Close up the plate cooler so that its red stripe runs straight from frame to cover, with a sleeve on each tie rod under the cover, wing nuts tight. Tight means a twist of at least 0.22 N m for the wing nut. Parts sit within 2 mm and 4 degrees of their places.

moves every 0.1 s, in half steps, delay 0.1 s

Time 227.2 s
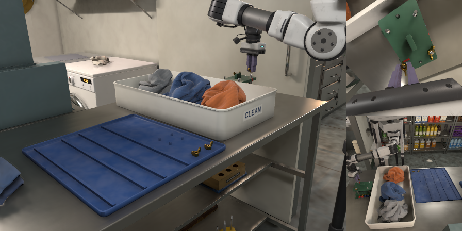C519 R590572594499600499449500586016e543502517

hold
hold
R497504500
R497508500
R499512502
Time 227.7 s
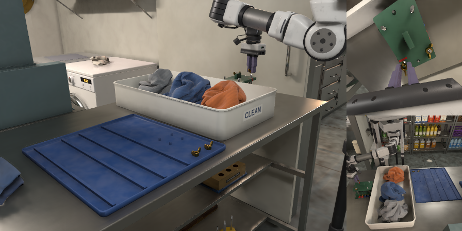C519 R590573595499600500449500586016e544503518

R500516500
R500518500
R500516500
R500512500
R500508500
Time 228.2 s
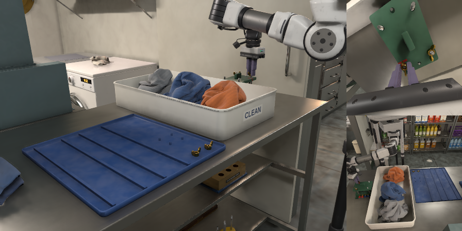C519 R590577595499600500449500586016e544505518

R498504499500500500500
hold
hold
R500504500500548500500
R500504500500594500500
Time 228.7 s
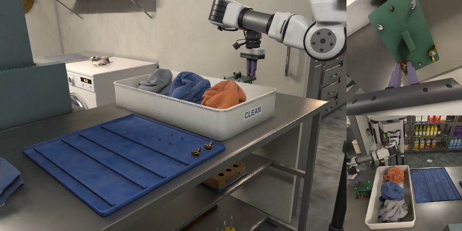C519 R590578595500600500451500587016e544505518

R498504499500616500500
R498504499500616500500
R498504499500618500500
R498504499499618502500
R498504499499618502500
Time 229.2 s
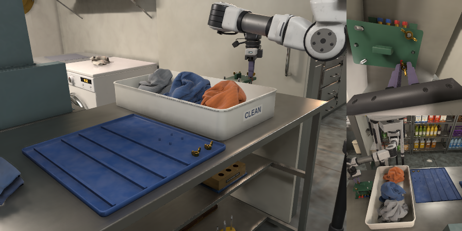C519 R590578595500600500549500587016e543508518

R498504499500618500500
R498502499500618500500
R498502499499610502530
R498502499499572502500
hold
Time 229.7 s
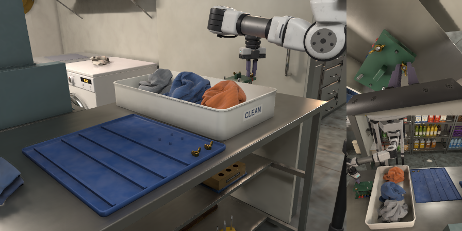C519 R590578595500600500600500507016e542511518

R498502499500506500500
hold
hold
hold
hold
R502498501
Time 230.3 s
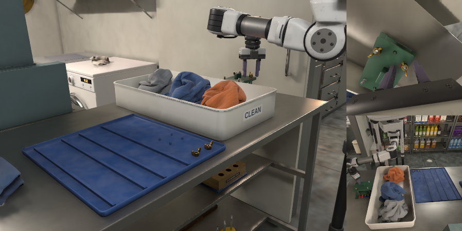C519 R590578595500600500600500501046e542512518

R510490501
R520480501
R521484515
R518492528
R522500530
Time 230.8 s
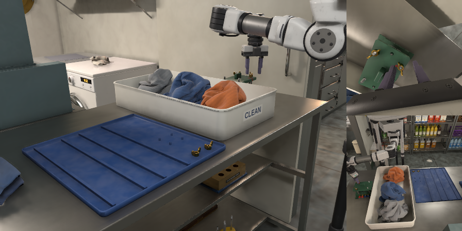C519 R593575597500600500600500501046e544510520

R528500519
R531500500
R531500485
R525500471
R514500462
